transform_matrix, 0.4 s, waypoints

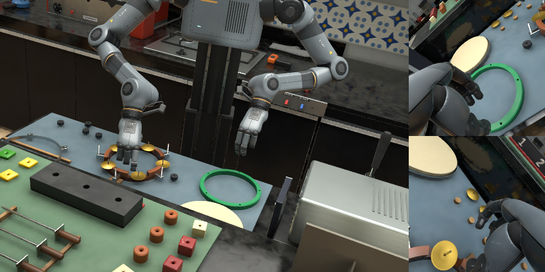R 547 -189 83, -1 -4 -100, 99 14 -2, 31, tips 17 14 109, 27 79 110, 6 44 75, -13 40 66. L 395 146 123, 0 1 -100, -97 24 0, 34, tips 17 -22 123, 26 -72 124, 6 -72 125, -13 -40 67. Base. Camera 1632 65 815, -88 -4 -48, -12 98 14
right matrix: -0.137 0.990 -0.011 0.547 0.990 0.137 -0.037 -0.189 -0.035 -0.016 -0.999 0.083; gripper: 0.031; thumb: 0.017 0.014 0.109; index: 0.027 0.079 0.110; middle: 0.006 0.044 0.075; ring: -0.013 0.040 0.066
left matrix: -0.245 -0.970 0.003 0.395 -0.969 0.245 0.009 0.146 -0.010 -0.001 -1.000 0.123; gripper: 0.034; thumb: 0.017 -0.022 0.123; index: 0.026 -0.072 0.124; middle: 0.006 -0.072 0.125; ring: -0.013 -0.040 0.067
base: 0.000 0.000 0.000

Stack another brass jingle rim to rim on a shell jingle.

right matrix: -0.170 0.985 -0.008 0.670 0.985 0.170 -0.009 -0.195 -0.008 -0.009 -1.000 0.073; index: 0.026 0.079 0.110; middle: 0.006 0.044 0.074
left matrix: -0.245 -0.970 0.002 0.396 -0.969 0.245 0.009 0.146 -0.009 0.000 -1.000 0.123; thumb: 0.017 -0.021 0.123; middle: 0.006 -0.072 0.124
